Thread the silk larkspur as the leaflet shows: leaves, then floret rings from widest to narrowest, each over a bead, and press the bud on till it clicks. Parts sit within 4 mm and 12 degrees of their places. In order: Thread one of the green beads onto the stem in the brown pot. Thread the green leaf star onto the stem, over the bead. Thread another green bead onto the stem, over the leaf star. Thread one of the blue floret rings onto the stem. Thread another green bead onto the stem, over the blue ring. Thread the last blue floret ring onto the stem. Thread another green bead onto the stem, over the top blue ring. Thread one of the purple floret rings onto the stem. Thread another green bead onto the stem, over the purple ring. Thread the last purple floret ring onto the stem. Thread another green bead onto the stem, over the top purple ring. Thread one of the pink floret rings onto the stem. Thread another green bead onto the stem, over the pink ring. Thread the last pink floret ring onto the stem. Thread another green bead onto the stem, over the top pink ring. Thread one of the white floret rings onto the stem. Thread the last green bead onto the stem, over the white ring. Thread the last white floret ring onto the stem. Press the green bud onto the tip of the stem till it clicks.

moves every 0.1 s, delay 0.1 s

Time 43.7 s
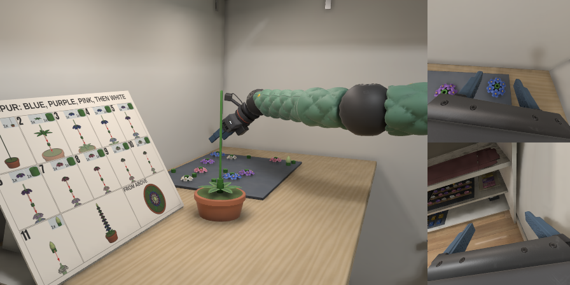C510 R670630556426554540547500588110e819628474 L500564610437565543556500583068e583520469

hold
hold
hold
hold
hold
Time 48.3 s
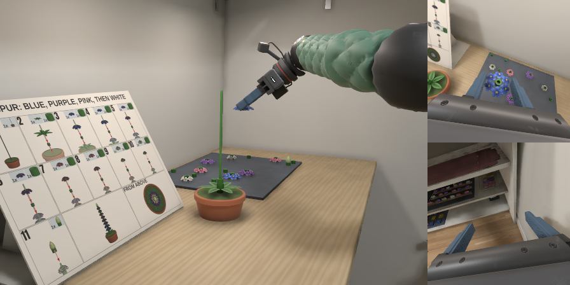C510 R670630556426554540547500588110e818629474 L516524518426564520525499597052e567498384

L509481450499494500500
L509481451500494500500
L509481450500495500500e511495461
L509481450500495500500e513493461
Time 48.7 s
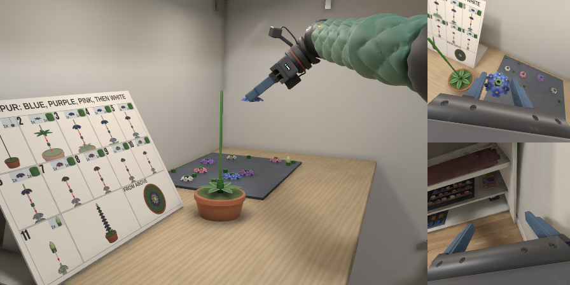C510 R670630556426554540547500588110e818629474 L519517496424564514518500598052e571496367

L508480449500494500500
L506481450499495499500
L501480452499496499500
L492483456
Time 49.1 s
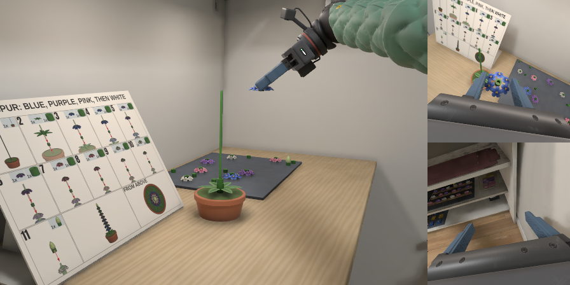C510 R670630556426554540547500588110e818628474 L522509475424564508511500599052e577493349

L482486465
L479491481
L482496495
L490499502500500501500
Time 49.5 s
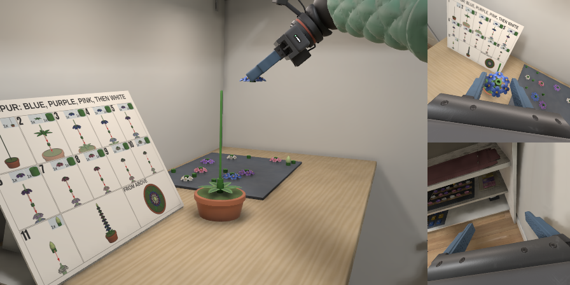C510 R670630556426554540547500588110e818628475 L515504462424565507509500600052e582494339

hold
hold
hold
hold
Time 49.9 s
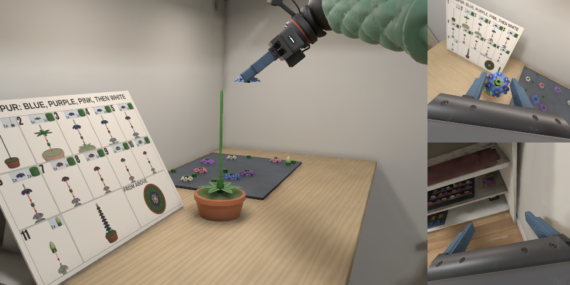C510 R670630556426554540547500588110e818628475 L513505462424564507509500600052e582494339

hold
L501498502
L502498503
hold
hold
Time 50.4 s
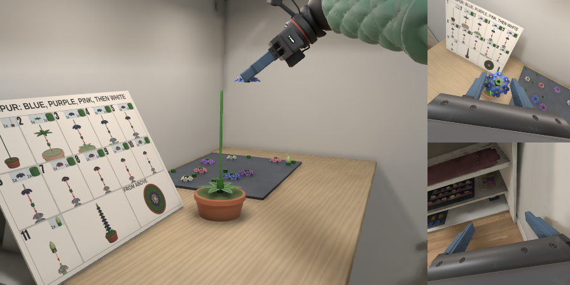C510 R670630556426554540547500588110e818628475 L513505463424564507509500600052e582494340

hold
L494498501e499498502
L486498502e498498504
L479499502
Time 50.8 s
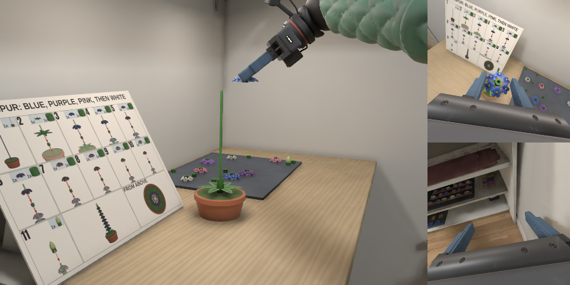C510 R670630556426554540547500588110e818628474 L511505463424564507509500600052e582494340

L475499502
L478500502
L485502502
L493505501
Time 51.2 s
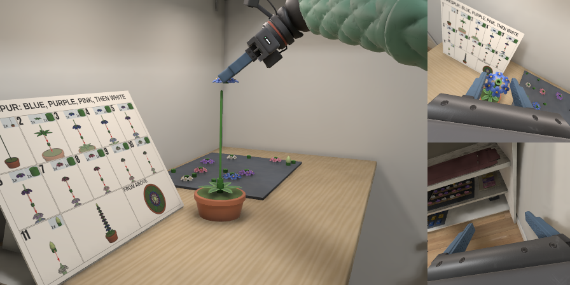C510 R670630556426554540547500588110e818628474 L501506464424564507509500600052e580494343

L499506501
L502507501
L502508500
L501512500
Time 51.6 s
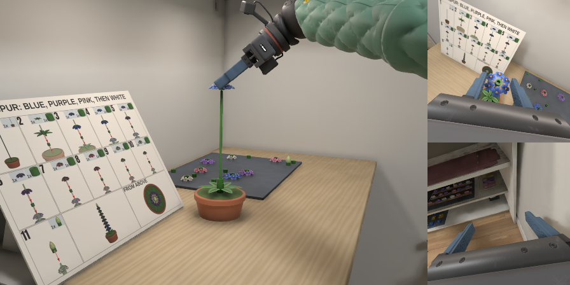C510 R670630556426554540547500588110e818628474 L500509464424564507509500600052e580496343

L501517500
L501524501
L502530501e500509498
L502534500
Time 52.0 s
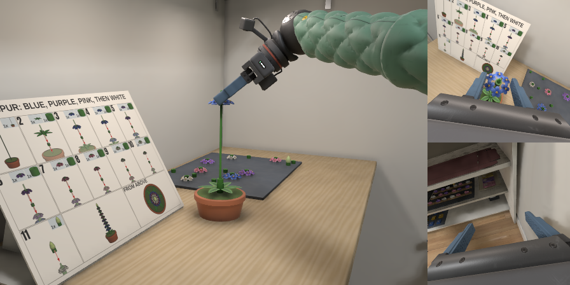C510 R670630556426554540547500588110e818628474 L499518464424564507509500600052e580499342

L502536500
L501537500
L501537500
L501534500
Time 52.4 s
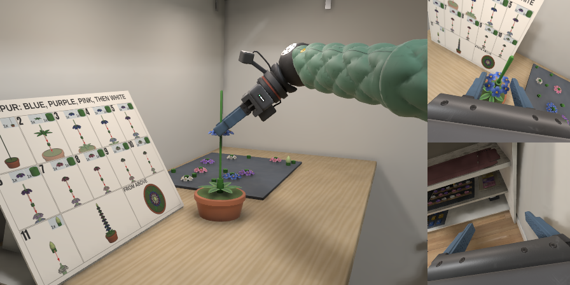C510 R670630556426554540547500588110e818628475 L499535464424564507509500600052e580504341

L502535500
L502533500e499510502
L501531500
L501524501
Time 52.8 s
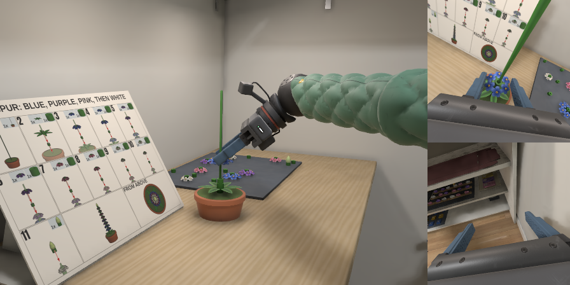C510 R670630556426554540547500588110e818628475 L500550464423564507509500600052e580509341

L501516501
L502509500
L502503500500500500517
hold
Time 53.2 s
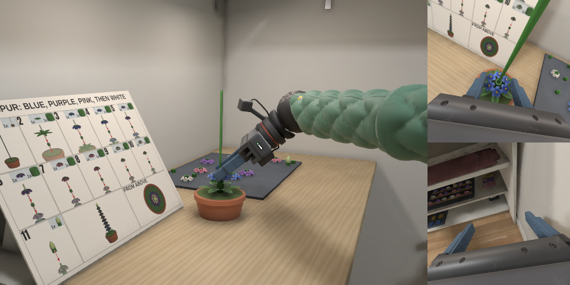C510 R670630556426554540547500588110e818629475 L500557464424564507509500600052e580512341

hold
hold
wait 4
L501497500
hold
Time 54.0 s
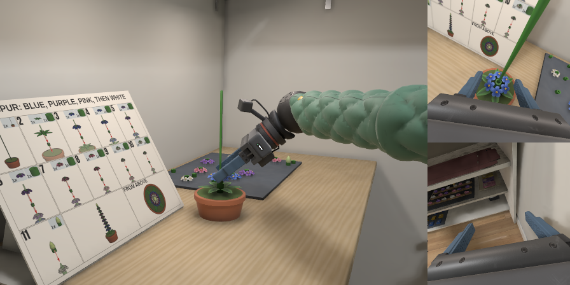C510 R670630556426554540547500588110e818629475 L500557464424564507509500600069e580512341

hold
L501498500
hold
L503498500
L511497499
L522495499
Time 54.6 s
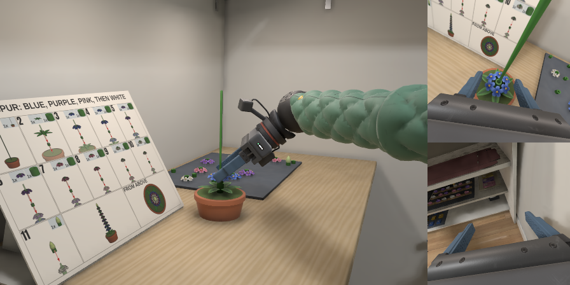C510 R670630556426554540547500588110e818629475 L500557464424564507509500600069e580512341

L532494504500501500500
L536494512500503500460
L528497527500504500460
L516499540500504500460
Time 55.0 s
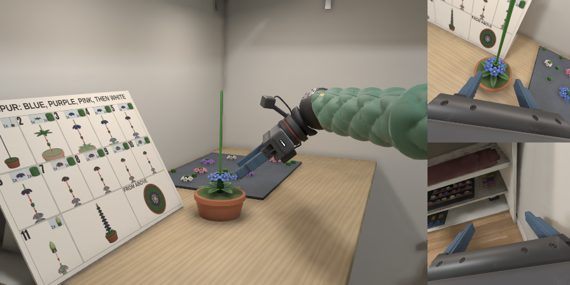C510 R670630556426554540547500588110e818629475 L513555467424564509512500599069e581512339

L507501539500503500462e486499531
L503500532500503500500
L498499531500503500500
L494501538500504500500
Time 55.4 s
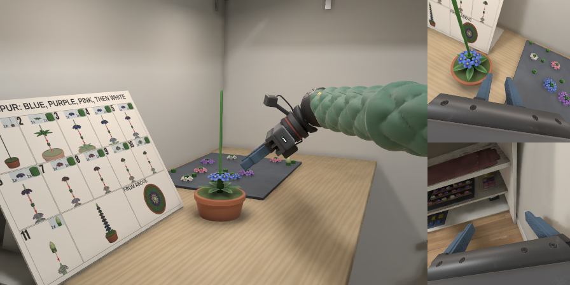C510 R670630556426554540547500588110e818628475 L515556482425564513517500599028e575512350

L488501547500505500500
L482501549500505500500
L478501549500505500500
L475501547500505501500e490502544
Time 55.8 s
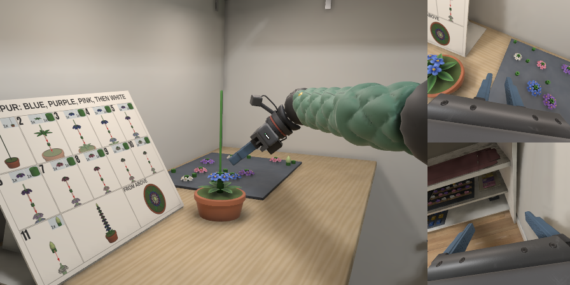C510 R670630556426554540547500588110e818628474 L508557502426565518523500597028e570513366

L475500543501505501500e492501541
L477500536501504501500e494503537
L484504524500503500500e497506524
Re497502502 L492510513500503500500e498507515
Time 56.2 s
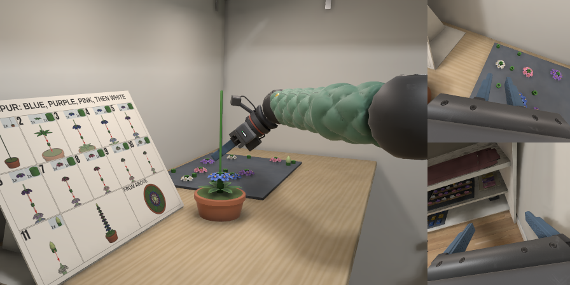C510 R670630556426554540547500588110e818628474 L498559519427565522529500596028e566514383

L497515504
L500517501
L501508501
hold
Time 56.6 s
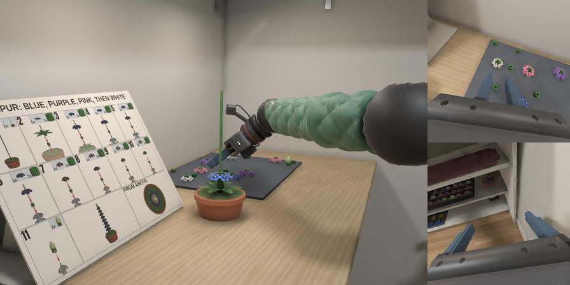C510 R670630556426554540547500588110e819628474 L496565521428565524531500595028e566516386

L501498500
hold
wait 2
L501508500
L501517500
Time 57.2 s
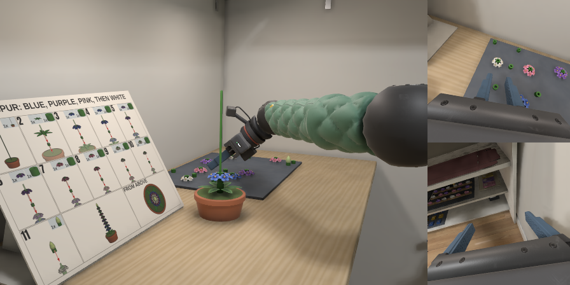C510 R670630556426554540547500588110e819628474 L496566521428565524531500595028e566517386

L501520500
L501516500
L501510500
L501503501
